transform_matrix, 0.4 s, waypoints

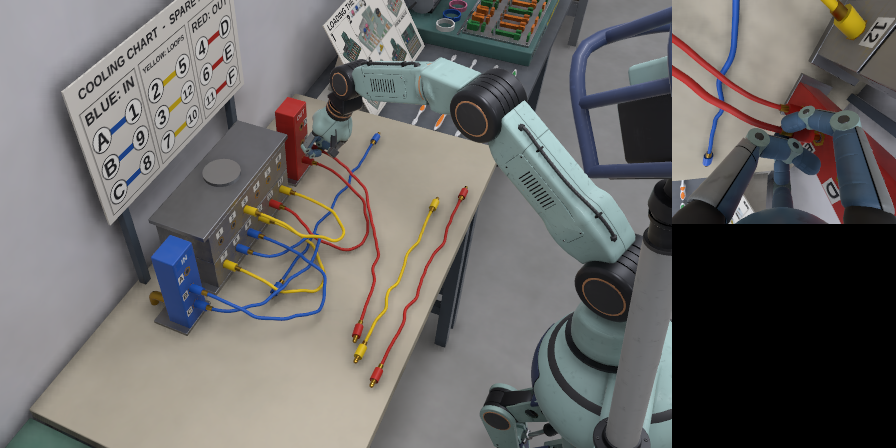R 661 -223 950, 35 -3 -94, 93 -7 35, 16, tips 0 28 101, 11 0 130, -9 1 129. Base. Camera 89 896 2014, 30 -63 -72, -91 -42 -1
matrix: 0.074 0.933 0.353 0.661 0.997 -0.069 -0.026 -0.223 0.000 0.354 -0.935 0.950; gripper: 0.016; thumb: 0.000 0.028 0.101; index: 0.011 0.000 0.130; middle: -0.009 0.001 0.129
base: 0.000 0.000 0.000

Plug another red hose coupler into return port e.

matrix: 0.074 0.932 0.354 0.668 0.997 -0.069 -0.027 -0.224 -0.001 0.355 -0.935 0.952; gripper: 0.001; index: -0.004 -0.002 0.121; middle: 0.008 0.001 0.115
